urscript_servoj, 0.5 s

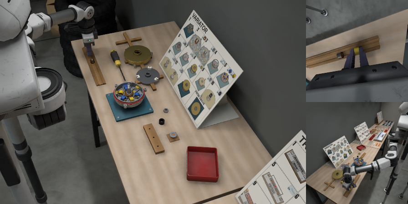R joints -100 96 107 71 79 77 37, 492 573 870, 0 0 -100, 10 100 0, 14. Torso joints 666. Base. Camera 248 -831 1982, 26 64 -72, 93 -36 3
servoj([-1.7442, 1.6677, 1.8589, 1.2324, 1.3832, 1.3363, 0.6444])
rq_move(222)
set_torso([0.666])
set_base([0.000, 0.000, 0.0000])

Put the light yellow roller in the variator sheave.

servoj([-1.7548, 1.7007, 1.8392, 1.2577, 1.3642, 1.3612, 0.6330])
rq_move(255)
set_base([0.000, 0.000, 0.0001])
